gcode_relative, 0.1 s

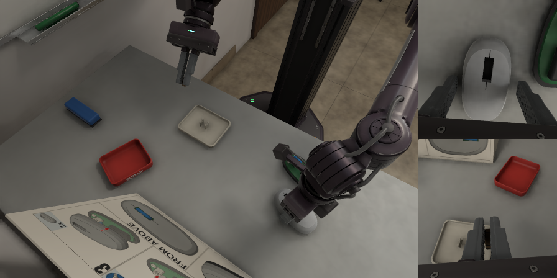R 463 -80 144, 71 29 -64, 38 -93 0, 7. L 490 296 22, -1 0 -100, -98 18 1, 73. Camera 749 275 595, -38 -37 -85, -68 73 -1

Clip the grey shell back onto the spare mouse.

T1 G91 G1 X0.0 Y0.0 Z0.0 A0.0 B0.0 C0.0 S0.0
T2 G91 G1 X0.3 Y-0.1 Z-1.8
